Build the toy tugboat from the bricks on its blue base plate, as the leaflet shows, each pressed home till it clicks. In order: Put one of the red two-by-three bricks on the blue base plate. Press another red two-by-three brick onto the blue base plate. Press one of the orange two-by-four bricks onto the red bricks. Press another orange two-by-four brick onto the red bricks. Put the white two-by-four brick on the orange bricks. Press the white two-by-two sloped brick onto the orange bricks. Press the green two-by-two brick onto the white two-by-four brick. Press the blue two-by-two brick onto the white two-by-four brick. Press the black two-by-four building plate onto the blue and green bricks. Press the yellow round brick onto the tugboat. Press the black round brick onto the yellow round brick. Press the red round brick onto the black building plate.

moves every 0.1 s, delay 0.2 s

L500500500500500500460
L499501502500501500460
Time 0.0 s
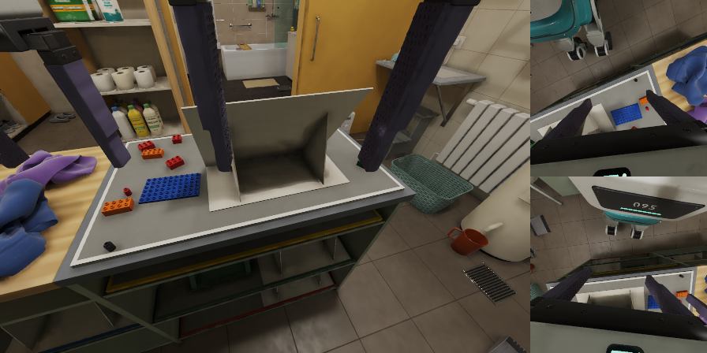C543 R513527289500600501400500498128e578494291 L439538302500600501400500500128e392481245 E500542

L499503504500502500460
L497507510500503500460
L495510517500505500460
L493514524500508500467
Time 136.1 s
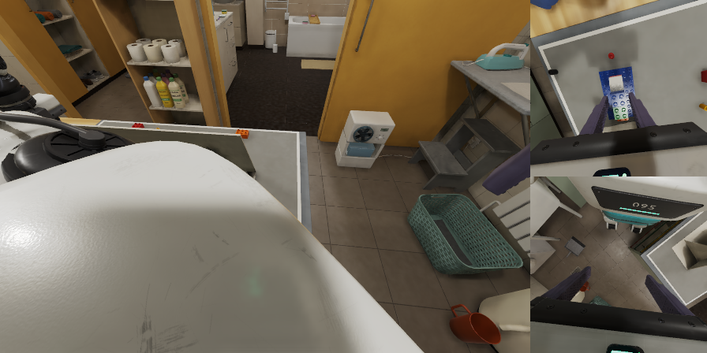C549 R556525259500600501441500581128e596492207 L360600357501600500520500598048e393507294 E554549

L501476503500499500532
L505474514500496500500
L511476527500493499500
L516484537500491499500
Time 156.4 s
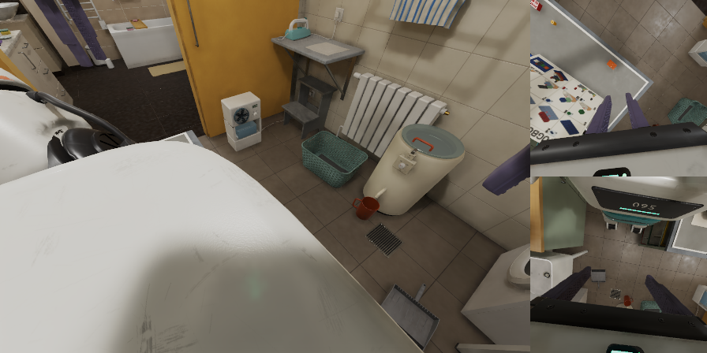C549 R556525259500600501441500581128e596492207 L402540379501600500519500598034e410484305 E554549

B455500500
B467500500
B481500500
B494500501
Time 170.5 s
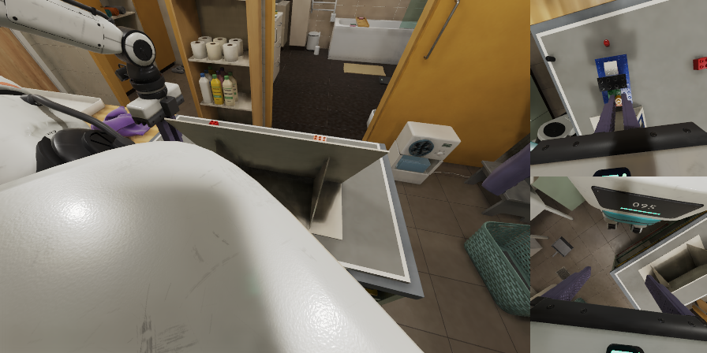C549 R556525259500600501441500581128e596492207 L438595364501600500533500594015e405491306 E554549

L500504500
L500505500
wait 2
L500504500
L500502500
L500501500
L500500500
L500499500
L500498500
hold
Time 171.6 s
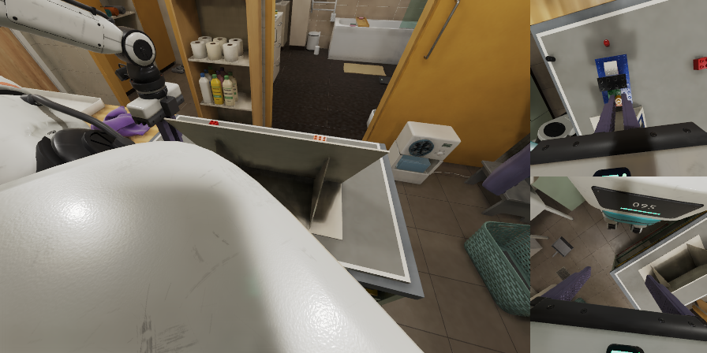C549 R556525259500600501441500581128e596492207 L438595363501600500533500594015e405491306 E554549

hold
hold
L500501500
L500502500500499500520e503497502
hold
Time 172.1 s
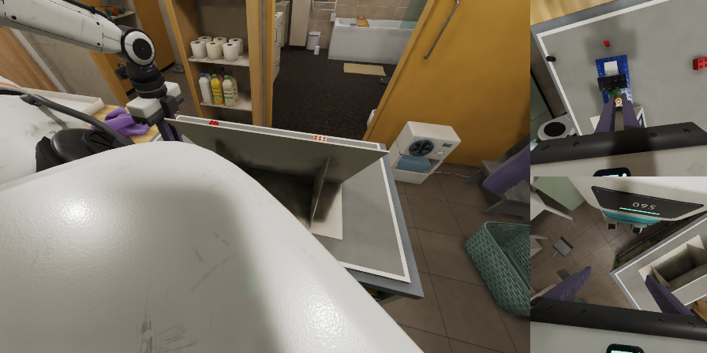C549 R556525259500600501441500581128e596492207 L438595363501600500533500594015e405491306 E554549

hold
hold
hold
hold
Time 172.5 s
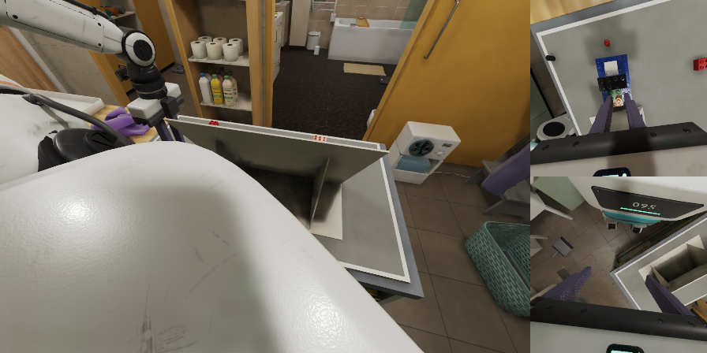C549 R556525259500600501441500581128e596492207 L438595363501600500532500595035e406490306 E554549

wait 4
L500497500
L500492500
L500484500
L500479500
L500483500
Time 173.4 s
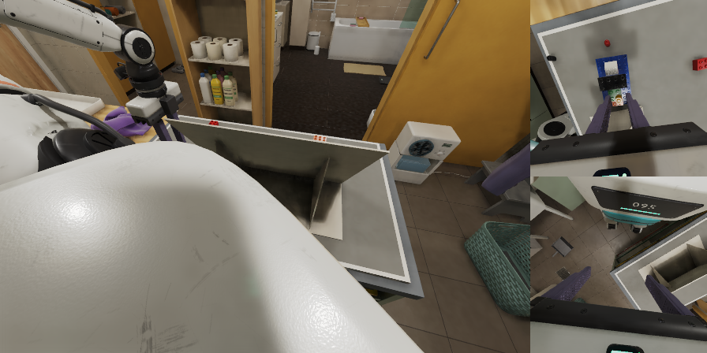C549 R556525259500600501441500581128e596492207 L438593363501600500532500595035e406489305 E554549

L501490500e497503497
L500495501
hold
L500500500
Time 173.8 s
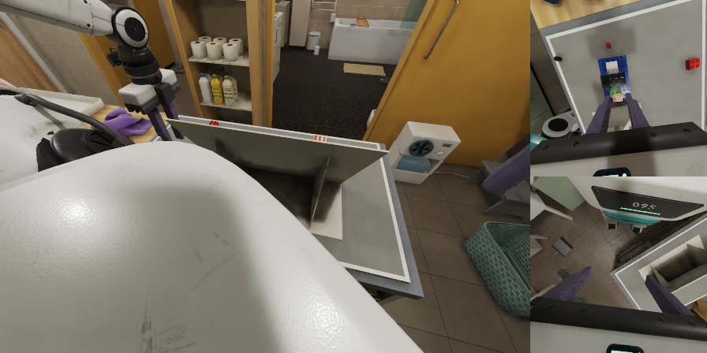C549 R556525259500600501441500581128e596492207 L438586363501600500532500595035e405489302 E554549

hold
B500500501
B500500509
B500500524
L499500500 B500500540
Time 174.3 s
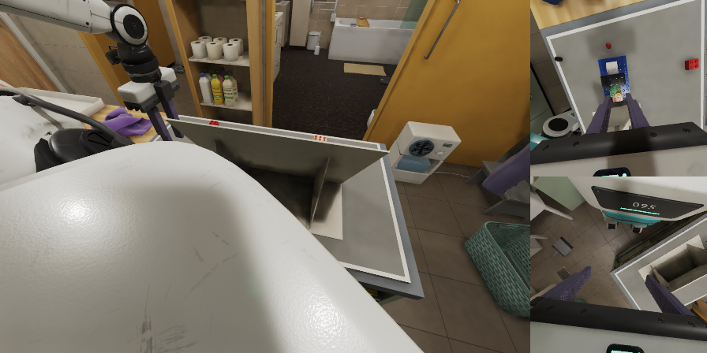C549 R556525259500600501441500581128e596492207 L438586363501600500532500595035e405489303 E554549

R499500501 B500500554
L498500500 B500500563
B500500567
B500500566
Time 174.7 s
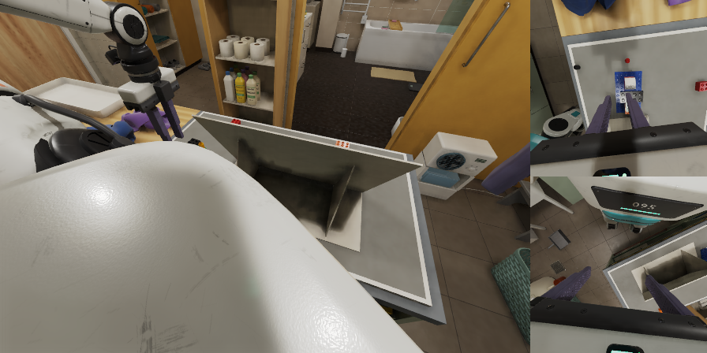C549 R556525259500600501441500581128e596492207 L438586363501600500532500595035e405489302 E554549

L500500499 B500500560
B500500550
L501500500 B500500536
B500500520
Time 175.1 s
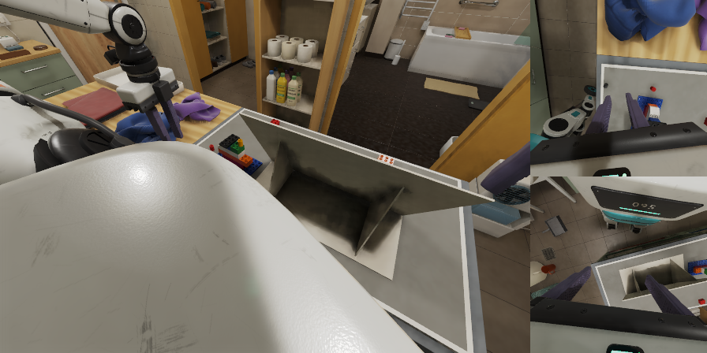C549 R556525259500600500441500581128e595492205 L438586363502600500532500595035e406489303 E554549

L502500501
R501500499
hold
hold
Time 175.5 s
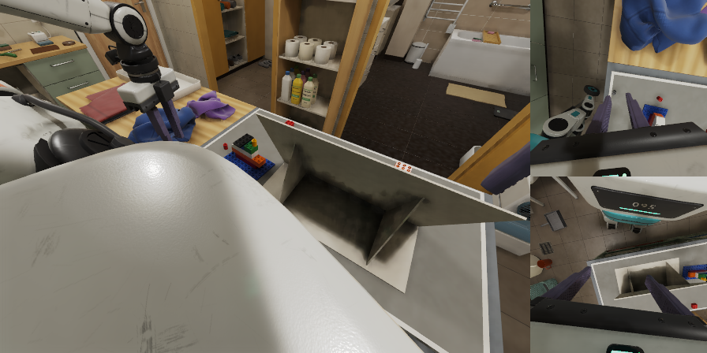C549 R556525259500600501441500581128e596492207 L438586363501600500532500595035e405489302 E554549

hold
L500503499
L501508498
L502515496500501500500
L503522494
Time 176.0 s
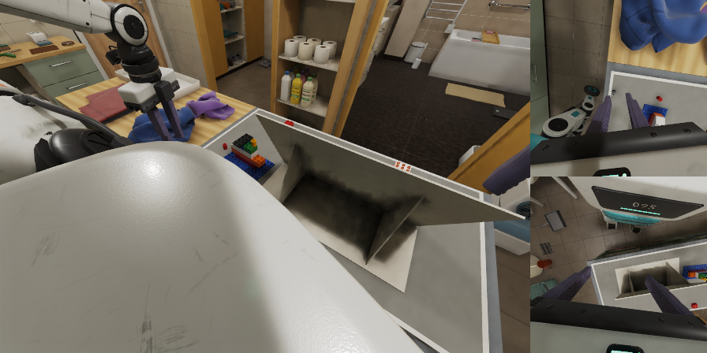C549 R556525259500600501441500581128e596492207 L438587363501600500532500595035e405489302 E554549

L504531492500501500500
L504537490500501500500
L504534491
L503526493500501500500
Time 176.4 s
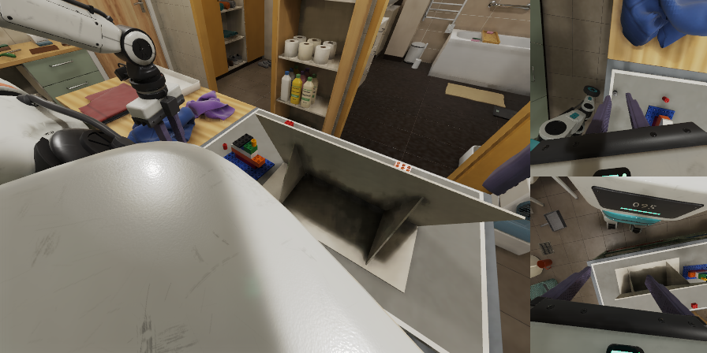C549 R556525259500600501441500581128e596492207 L440598360501600500533500594035e405492307 E554549

L502517495
L501510497501501500500
hold
L500501500500500500500
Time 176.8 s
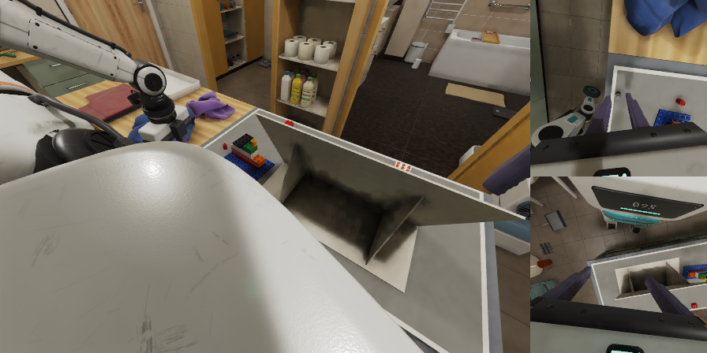C549 R556525259500600501441500581128e596492207 L441609357501600500534500594035e405494311 E554549

L500500500
hold
hold
L500502500500501500500
L500505500500502500500
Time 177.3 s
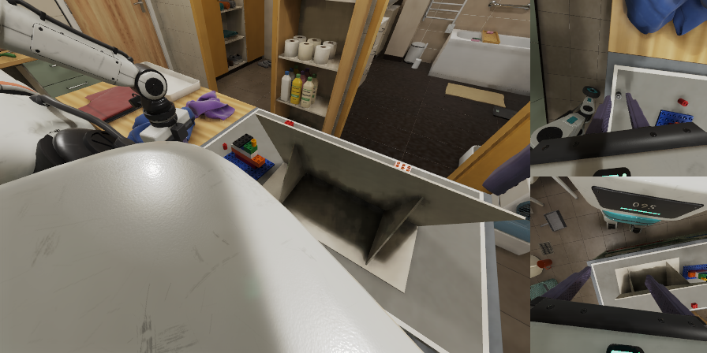C549 R556525259500600501441500581128e596492207 L441609357501600500535500594035e405494311 E554549

L500508500
L500509500
L500509500
L500509500
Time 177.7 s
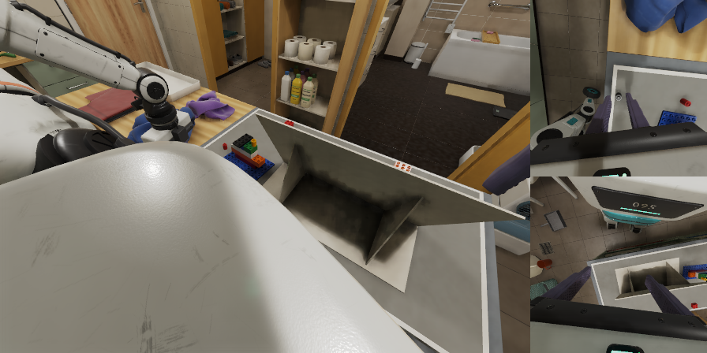C549 R556525259500600501441500581128e596492207 L441612357501600500536500593035e406495312 E554549

L500507501
L500505501
hold
hold
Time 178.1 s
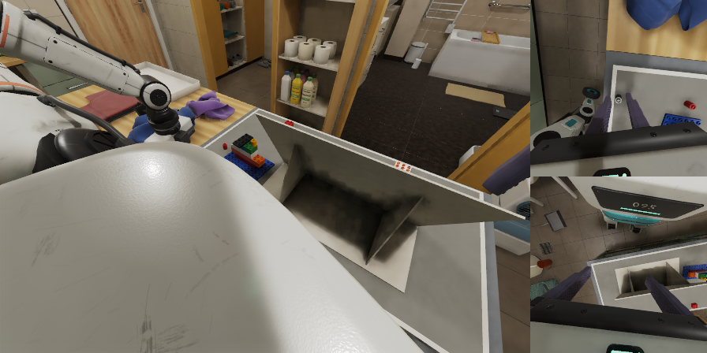C549 R556525259500600501441500581128e596492207 L441615357501600500536500593035e406496314 E554549

hold
L500500500500500500466
hold
hold
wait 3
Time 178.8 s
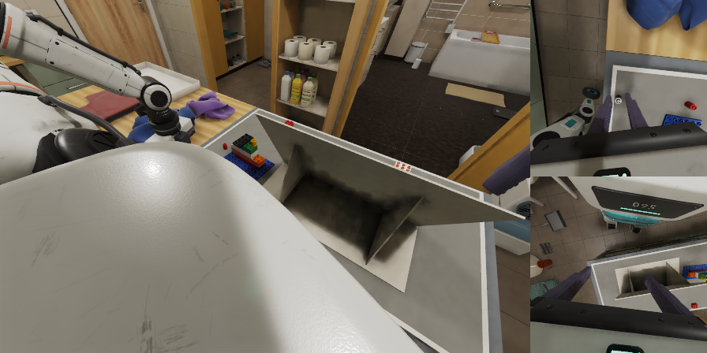C549 R556525259500600501441500581128e596492207 L441616357501600500536500593015e406496315 E554549

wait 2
L500496500
L500491500
L500484500
L503477500
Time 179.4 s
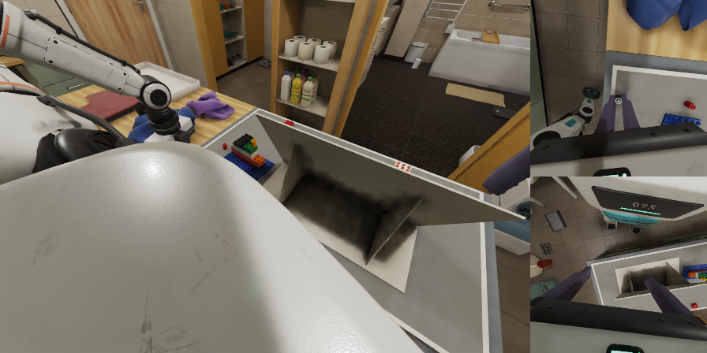C549 R556525259500600501441500581128e596492207 L441614357501600500536500593015e406496314 E554549

L512470503500502500500
L522467506500504500500
L528469508499505500500
L531472509499506500500
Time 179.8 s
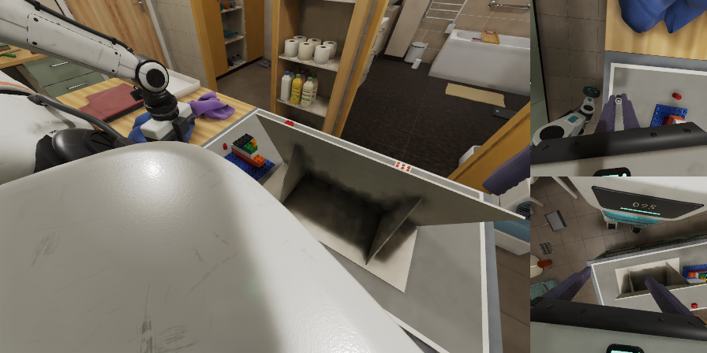C549 R556525259500600501441500581128e596492207 L446601359501600501539499592015e406493310 E554549

L533474509500506500500e508500514
L534475509500506500500
L537479510500506499500
L539484511500507499500
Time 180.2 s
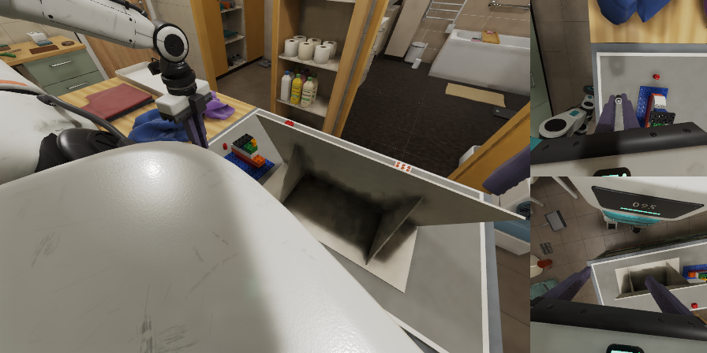C549 R556525259500600501441500581128e596492207 L460589363500600500547500588015e409493316 E554549

L540491512500507500500
L541496512500508500500e519516533
L542499511500508499500
L542500511501507499500
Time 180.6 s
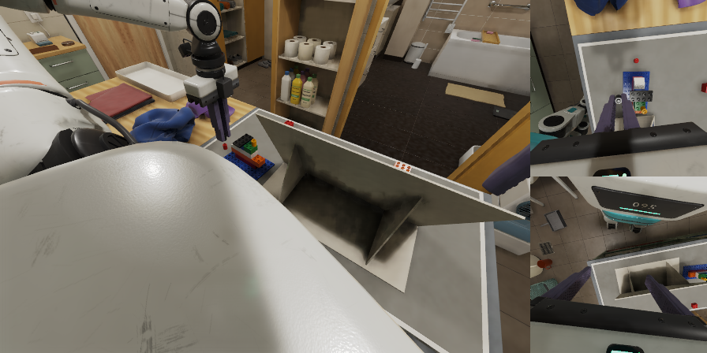C549 R556525259500600501441500581128e596492207 L478585368500600499557500582015e416499329 E554549

L535502510501506499500e521520526
L526504508500505499500
L516505504
L507506501501501499500
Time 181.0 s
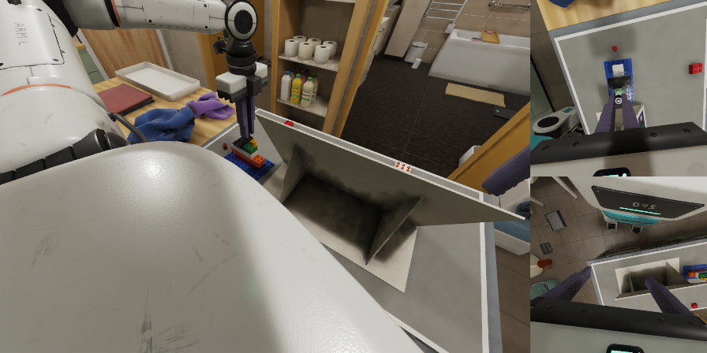C549 R556525259500600501441500581128e596493207 L491586371500600499563500577015e423507339 E554549

L502504501
hold
hold
hold
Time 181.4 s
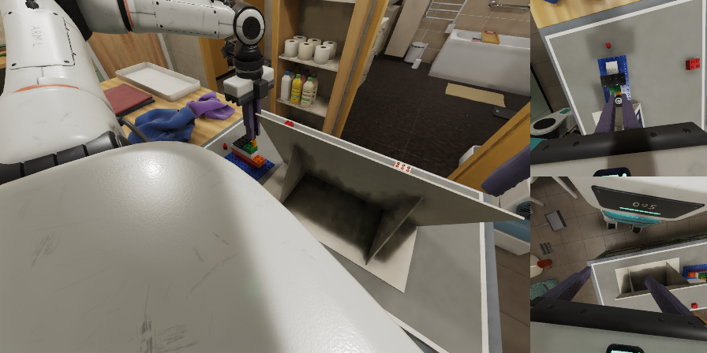C549 R556525259500600501441500581128e596493207 L494588372501600500565499576015e426508342 E554549

L500501499
L500503499
L500504499
L500503500
L500502500
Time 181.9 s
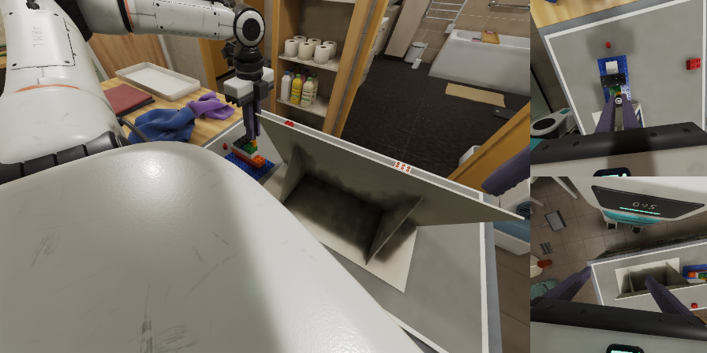C549 R556525259500600501441500581128e596493207 L494588372501600500565499576015e426509342 E554549

hold
hold
hold
L501500500
hold
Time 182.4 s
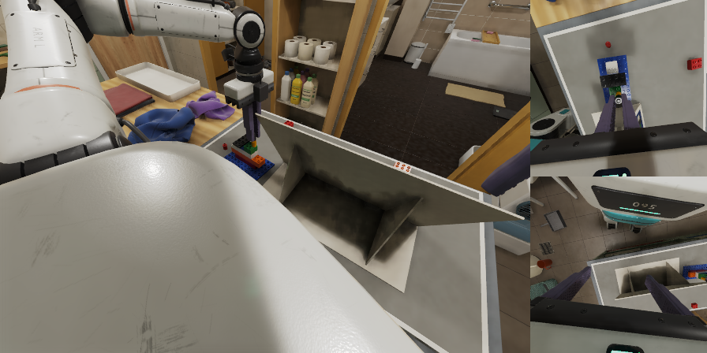C549 R556525259500600501441500581128e596493207 L494589372501600500565499576015e426509342 E554549

L500501500
hold
L500501500
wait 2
L500500500
L500499500
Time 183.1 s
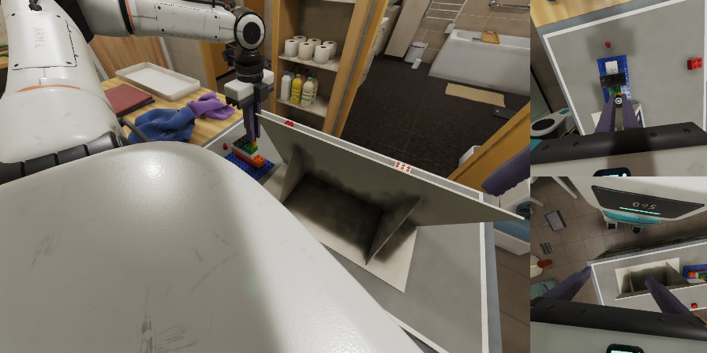C549 R556525259500600501441500581128e596493207 L494589372501600500565499576015e426509342 E554549

L500500501
hold
L500501500
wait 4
L500501500
L500502500
L500503500
L500503500
L500504500
L500504500
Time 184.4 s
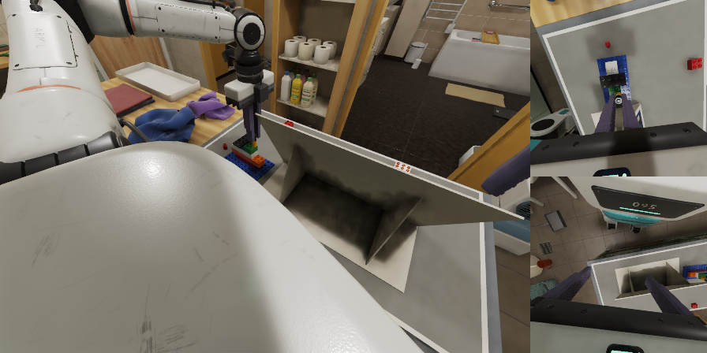C549 R556525259500600501441500581128e596493207 L494590372501600500565499576015e426509342 E554549

L500504500
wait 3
L500504500
L500505500
hold
hold
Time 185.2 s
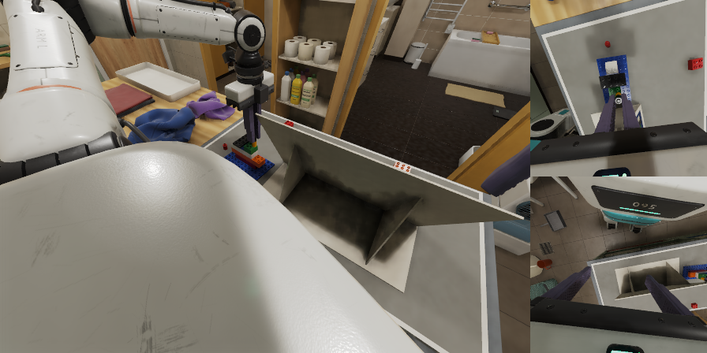C549 R556525259500600501441500581128e596493207 L495590372501600500565499576015e426510343 E554549

L500503500
L500501500
L500500500
L500498500
hold
L500497500
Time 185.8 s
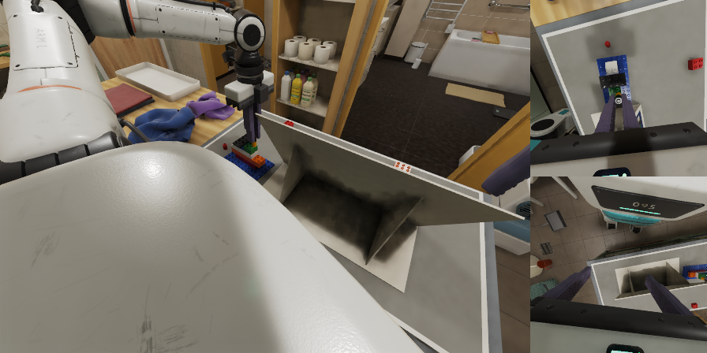C549 R556525259500600501441500581128e596493207 L494590372501600500565499576015e426510342 E554549

hold
hold
hold
L500501500
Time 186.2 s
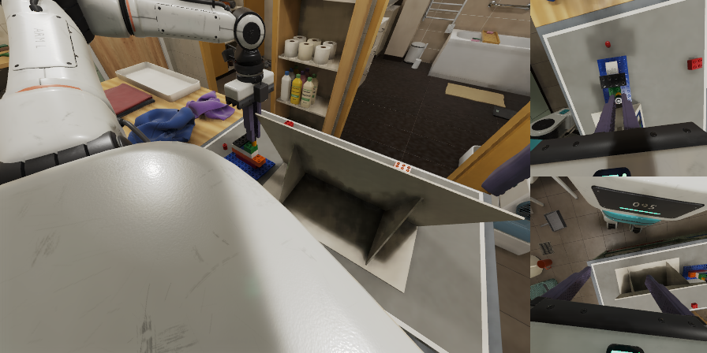C549 R556525259500600501441500581128e596493207 L494590372501600500565499576015e426509342 E554549

L500503500
L500504500
L500503500
L500503500
L500504500
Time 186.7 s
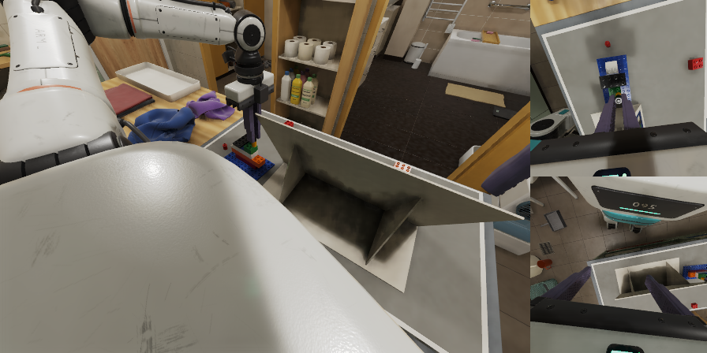C549 R556525259500600501441500581128e596493207 L495590372501600500565499576015e426510343 E554549

hold
hold
L500503500
L500501500500500500520
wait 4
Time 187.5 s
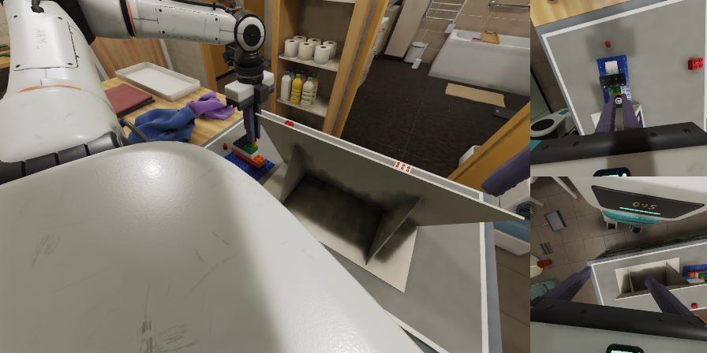C549 R556525259500600501441500581128e596493207 L495590372501600500565499576015e426510342 E554549

hold
hold
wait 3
L497498502
L494497505
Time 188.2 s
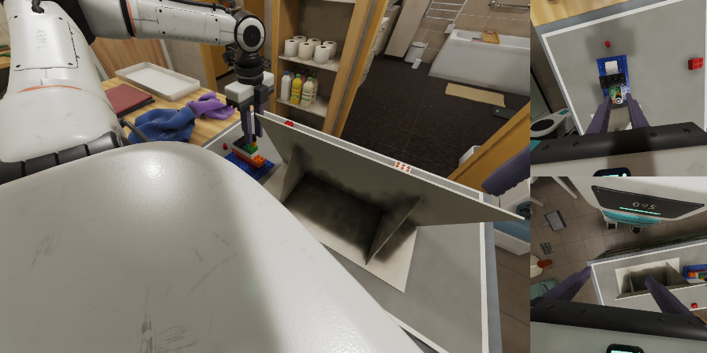C549 R556525259500600501441500581128e596493207 L495591372501600500565499576035e426510342 E554549

L489495509
L484494513
L477496517
L471500521
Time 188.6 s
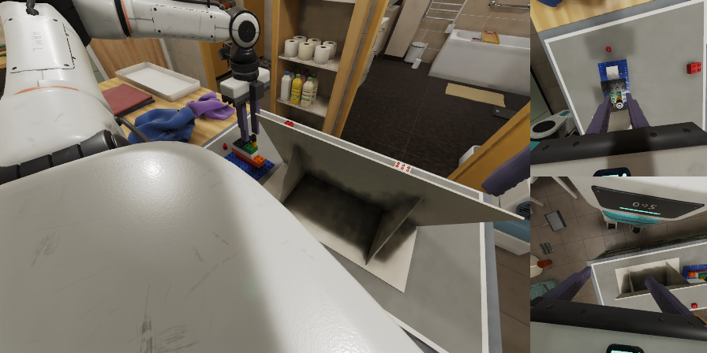C549 R556525259500600501441500581128e596493207 L491589375502600500565499576035e424510342 E554549

L468504522
L469507521
L471513520
L474520519
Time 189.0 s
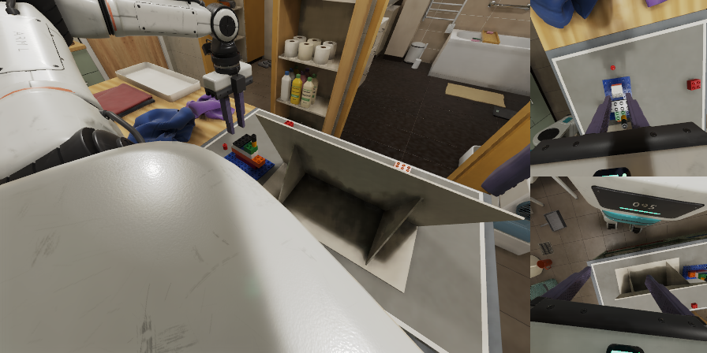C549 R556525259500600501441500581128e596493207 L478590384502600500565499576035e420510338 E554549

L479528515
L484532511
L489529507
L494524504
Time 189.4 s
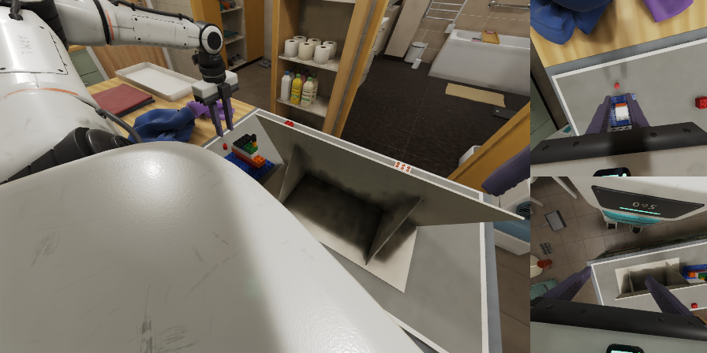C549 R556525259500600501441500581128e596493207 L468599391502600499565499576035e418511337 E554549

L498516502
L500510501
L500504500
hold
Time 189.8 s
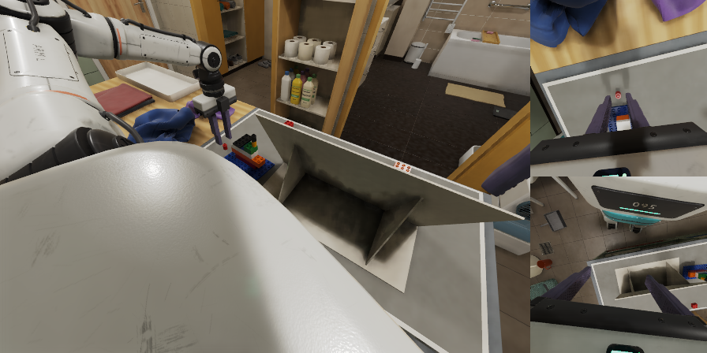C549 R556525259500600501441500581128e596493207 L466609393501600500565499576035e419516339 E554549

L500500500
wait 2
L500502500500499500500
L500505500
L500509500
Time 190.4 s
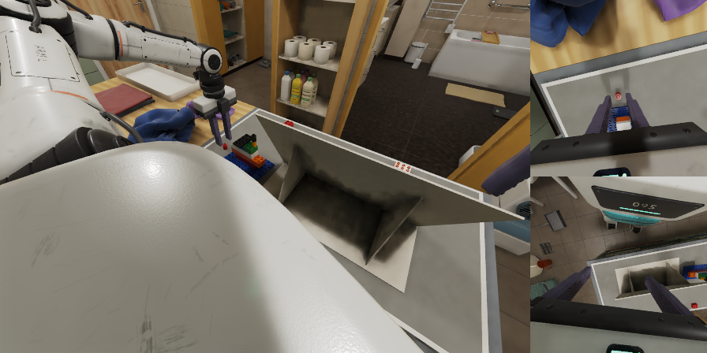C549 R556525259500600501441500581128e596493207 L466609393501600500565499576035e419516339 E554549

L500511500
L500510500
L500509500
L500507500
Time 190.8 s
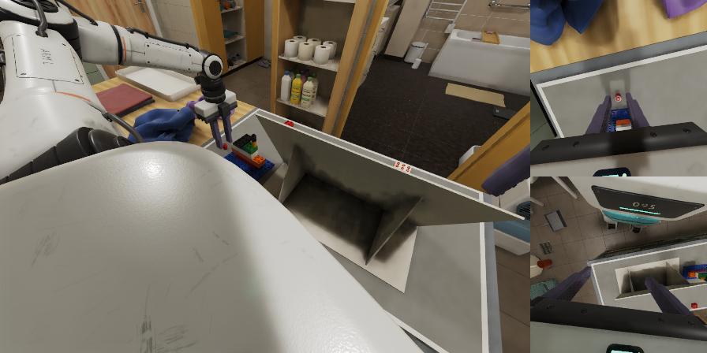C549 R556525259500600501441500581128e596493207 L466613393501600500564499577035e419517340 E554549

L500505500
L500503500
hold
hold
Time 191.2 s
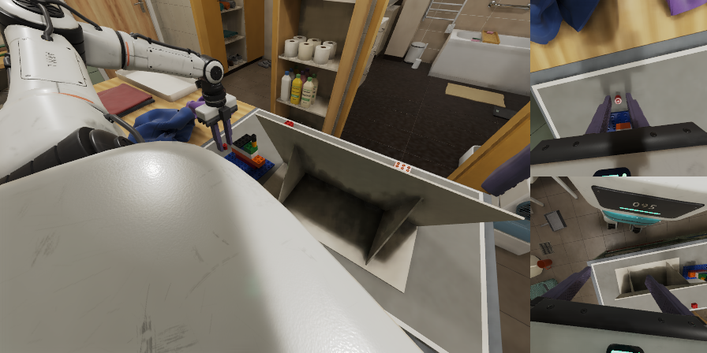C549 R556525259500600501441500581128e596493207 L466616393501600500564499577035e419519341 E554549

L500500500500499500466
hold
hold
hold
hold
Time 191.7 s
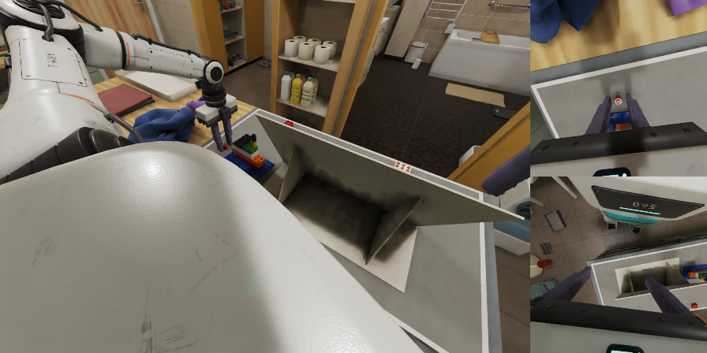C549 R556525259500600501441500581128e596493207 L466616393501600500563499577027e419519341 E554549

hold
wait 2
L500496499
L500491499
L500483500
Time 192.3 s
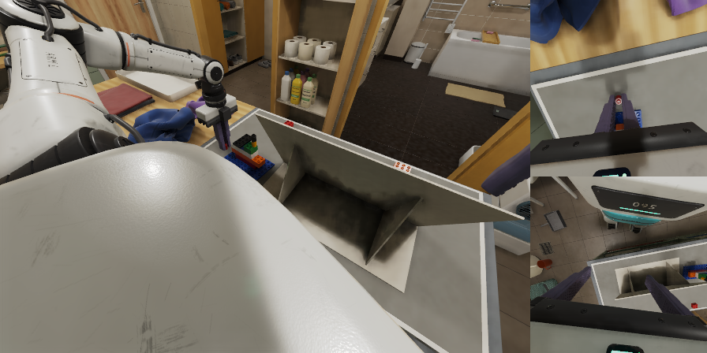C549 R556525259500600501441500581128e596493207 L466616393501600500563499577015e419518340 E554549

L500476500e500487496
L503468496499501500500
L507462490
L511460485500501500500
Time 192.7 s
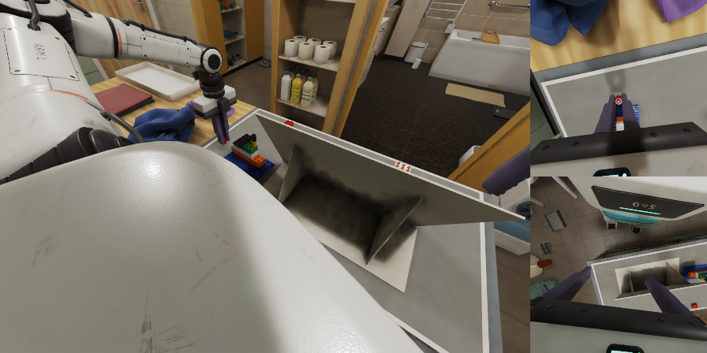C549 R556525259500600501441500581128e596492207 L466605392501600500564499577015e419513338 E554549

L514465480
L519474474
L523484471499501500500e501489496
L521493474
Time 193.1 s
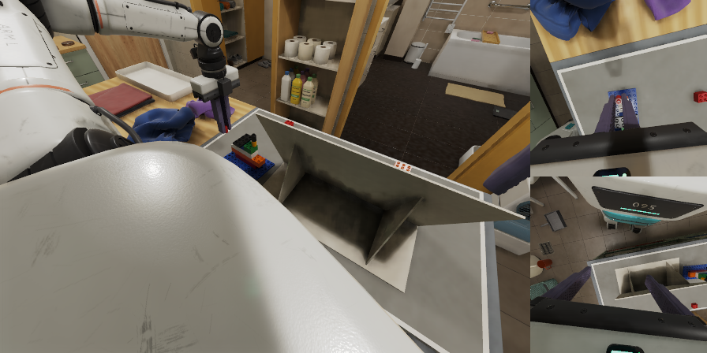C549 R556525259500600501441500581128e596492207 L471591385501600500564499576015e418507335 E554549

L517501479
L510506488
L504508495
hold
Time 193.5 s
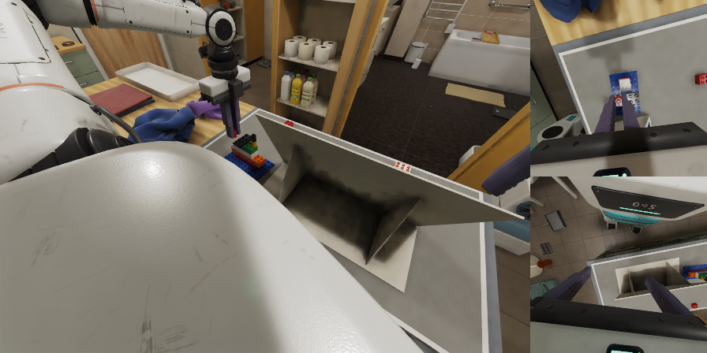C549 R556525259500600501441500581128e596493207 L480589375501600500565500576015e418504334 E554549

hold
hold
L500502500
L500503500
L499504500
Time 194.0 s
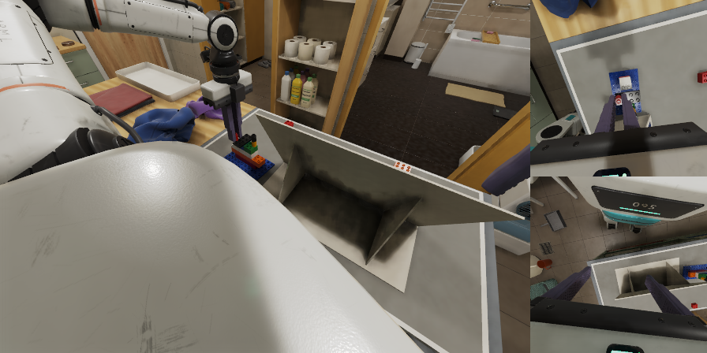C549 R556525259500600501441500581128e596493207 L480591374501600499565500576015e418505335 E554549

L499503500
hold
hold
L501501500
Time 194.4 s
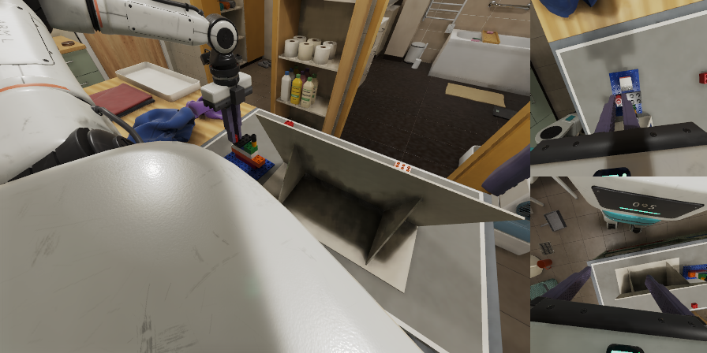C549 R556525259500600501441500581128e596493207 L480592374501600499565500576015e418505335 E554549

hold
L500501500
L500501500
hold
hold
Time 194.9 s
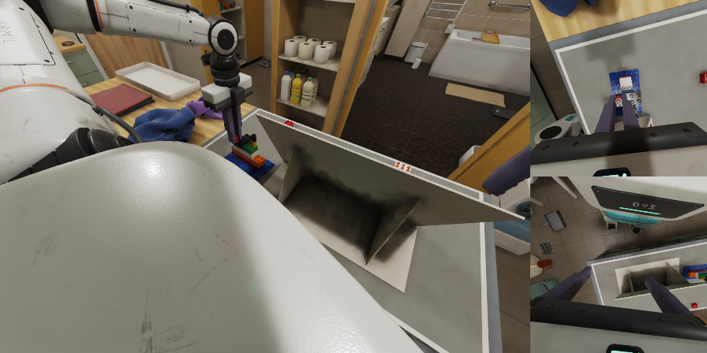C549 R556525259500600501441500581128e596493207 L480593374501600500565500576015e418505335 E554549

L500501500
hold
L500502500
L500503500
L500504500
hold
L500503500
L500503500
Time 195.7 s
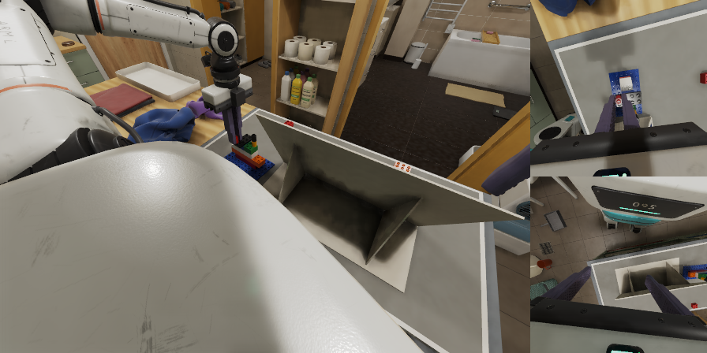C549 R556525259500600501441500581128e596493207 L480594374501600500565500576015e419506335 E554549

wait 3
L500504500
hold
L500505500
hold
hold
L500504500
L500502500
hold
L500501500
L500500500
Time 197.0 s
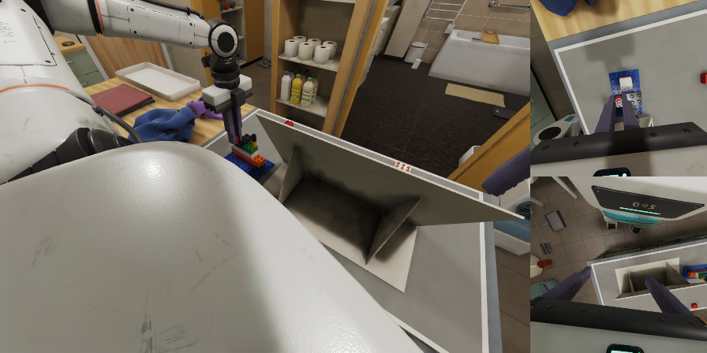C549 R556525259500600501441500581128e596493207 L480594374501600500565500576015e419506335 E554549

L500499500
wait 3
L500499500
hold
L500498500
L500498500
